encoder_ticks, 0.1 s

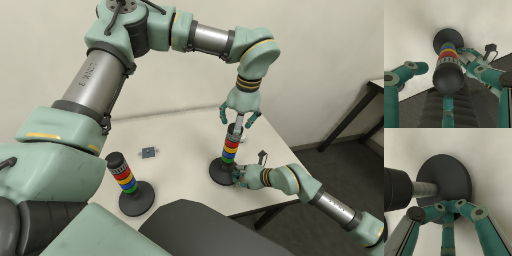R joints 52 28 -78 100 -137 57 -19, 478 38 774, 19 62 -76, -23 -72 -65, 0, tips 0 -5 147, 6 3 146, -4 3 146. L joints 112 23 -108 98 -99 94 -7, 493 88 1021, 0 0 -100, 67 -74 0, 68, tips 0 42 146, 36 -21 146, -36 -21 146. Torso joints 357. Base. Head 28 45. Camera 96 38 1394, 62 33 -71, 47 -88 0
2637,2362,1160,3191,491,2693,1831,0,0,-5,147,6,3,146,-4,3,146,3324,2312,815,3160,916,3121,1973,68,0,42,146,36,-21,146,-36,-21,146,357,0,0,2048,2367,2561

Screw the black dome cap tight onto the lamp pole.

2634,2359,1157,3181,491,2690,1828,50,0,27,121,-30,-17,108,33,-19,107,3311,2313,832,3154,899,3141,2335,68,0,43,146,36,-21,146,-36,-21,147,357,0,0,2048,2366,2561
